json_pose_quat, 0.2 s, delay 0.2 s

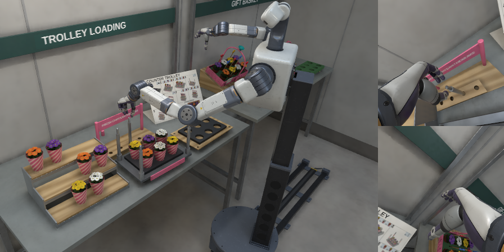R 579 -480 485, 37 -21 -90, 78 -45 43, 96, tips 15 -12 123, 21 106 124, 4 106 125, -13 107 122, -28 104 102. L 743 199 235, 0 0 -100, -96 27 0, 30, tips 15 -24 124, 23 -70 126, 6 -70 125, -10 -41 66, -21 -39 59. Base. Camera -88 1512 1132, 29 -80 -53, -93 -37 6
{"right": {"position": [0.579, -0.480, 0.485], "rotation": [0.189, 0.845, 0.488, 0.108], "gripper": 0.096, "thumb": [0.015, -0.012, 0.123], "index": [0.021, 0.106, 0.124], "middle": [0.004, 0.106, 0.125], "ring": [-0.013, 0.107, 0.122], "little": [-0.028, 0.104, 0.102]}, "left": {"position": [0.743, 0.199, 0.235], "rotation": [0.001, 0.602, -0.798, 0.001], "gripper": 0.030, "thumb": [0.015, -0.024, 0.124], "index": [0.023, -0.070, 0.126], "middle": [0.006, -0.070, 0.125], "ring": [-0.010, -0.041, 0.066], "little": [-0.021, -0.039, 0.059]}, "base": [0.000, 0.000, 0.000]}

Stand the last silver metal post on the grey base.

{"left": {"position": [0.743, 0.199, 0.181], "index": [0.023, -0.070, 0.125], "middle": [0.006, -0.069, 0.125], "little": [-0.021, -0.038, 0.059]}}
